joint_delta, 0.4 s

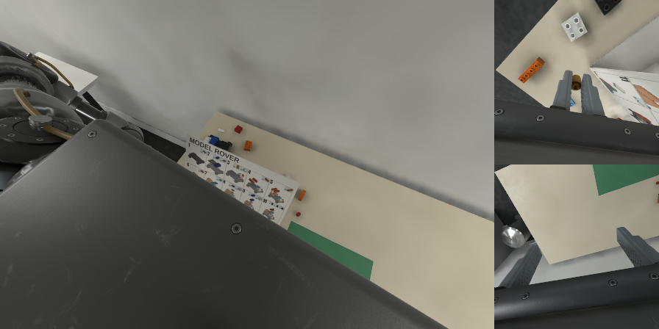R joints -4 135 2 124 -58 34 136, 357 -478 549, 0 0 -100, 0 100 0, 110. L joints 53 76 -122 119 -26 -34 -25, 191 454 95, 0 0 -100, 67 -74 0, 14. Torso joints 884. Base. Head 32 62. Camera 105 34 831, 40 25 -88, 53 -85 0

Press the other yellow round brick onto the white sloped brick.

R498501500498500500499500 L570509542339423676333486 B500500500
